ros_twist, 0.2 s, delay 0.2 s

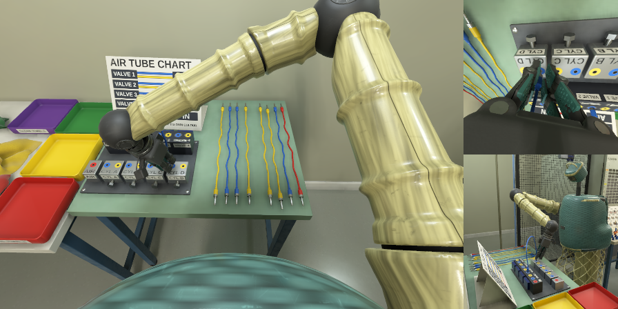R 547 217 919, 34 -13 -93, 34 94 0, 12. Camera 128 1 1449, 65 1 -76, 2 -100 0

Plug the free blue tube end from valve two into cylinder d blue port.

twist: {linear: {x: -0.002, y: -0.004, z: 0.001}, angular: {x: 0.09, y: 0.16, z: -0.01}}
gripper: {position: 0.028}
